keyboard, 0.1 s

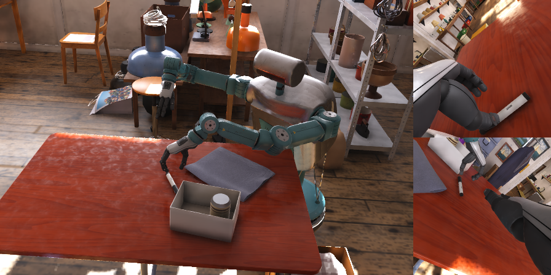R -140 802 1513, -4 99 -14, -22 -14 -97, 27, tips 55 104 74, 27 143 97, 4 149 108. L -85 862 1188, -12 99 -5, 92 13 37, 45, tips 15 -17 124, 21 -77 125, 4 -77 125. Camera 1684, 2 52 85, 100 -5 0

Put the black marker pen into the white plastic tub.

-
